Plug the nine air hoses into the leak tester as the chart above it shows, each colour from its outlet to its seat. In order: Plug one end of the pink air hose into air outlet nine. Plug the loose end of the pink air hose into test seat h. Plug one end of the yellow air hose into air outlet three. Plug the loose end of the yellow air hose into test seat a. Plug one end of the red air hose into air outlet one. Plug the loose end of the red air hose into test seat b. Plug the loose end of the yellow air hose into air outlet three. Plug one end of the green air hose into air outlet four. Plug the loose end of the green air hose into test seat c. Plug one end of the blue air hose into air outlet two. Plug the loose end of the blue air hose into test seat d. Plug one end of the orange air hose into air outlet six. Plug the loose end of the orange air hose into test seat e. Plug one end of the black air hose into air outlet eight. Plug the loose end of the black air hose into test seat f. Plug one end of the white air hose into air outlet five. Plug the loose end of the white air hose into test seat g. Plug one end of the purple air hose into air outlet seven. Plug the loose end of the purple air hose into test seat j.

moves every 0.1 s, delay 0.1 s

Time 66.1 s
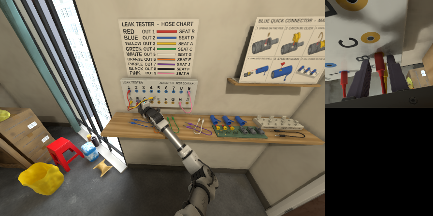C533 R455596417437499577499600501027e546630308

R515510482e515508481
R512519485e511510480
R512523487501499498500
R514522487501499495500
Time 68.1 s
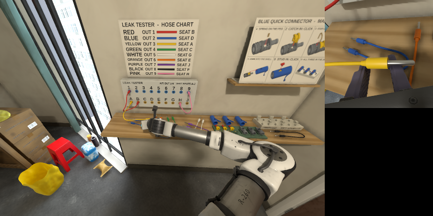C533 R474613385464553577592508538033e574572297

hold
hold
hold
hold
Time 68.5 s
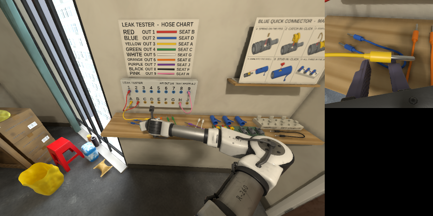C533 R474613384467554577592500539028e573570298

hold
hold
R497511500
R495521499e498515506
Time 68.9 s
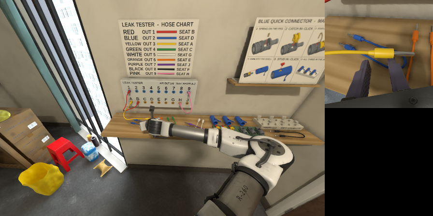C533 R474613384467554577592501539028e573570298

R498522493
R502516486499500500500
R509508480496504503500
R514501478492509506500
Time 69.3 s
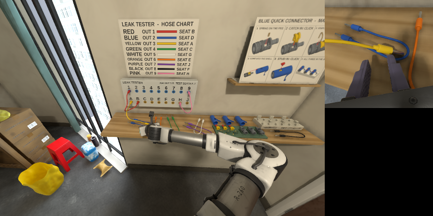C533 R474621381467554577592501539028e574576298

R515496485487516511500e504496492
R514495495482521515500
R513496501480523516500
R512496502480524516500
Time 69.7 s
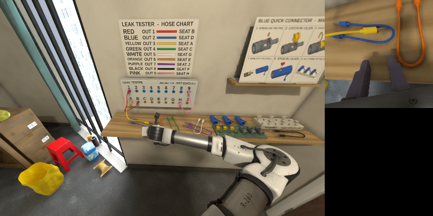C533 R480620375474564572597521516028e576576294

R511495502480524516500
R511494502480524517500
R510495503480524517500e496499506
R509495504480523516532
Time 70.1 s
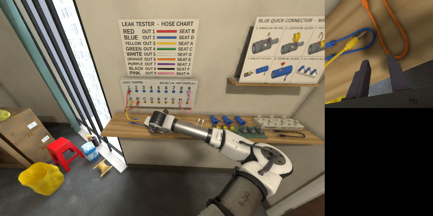C533 R485618376480579558586543471028e575577297

R507495506481523516500
R505496509481524516500
R503498512480524516500
R501498515480523517500
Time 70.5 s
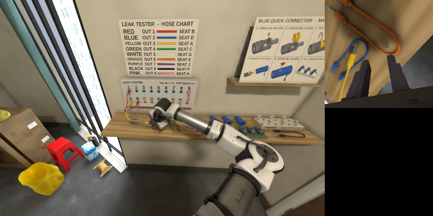C533 R488616379477589540557546431028e572578301

R498499518481523517500
R497499520481523516500
R497499519483521514500
R497499517486517512500
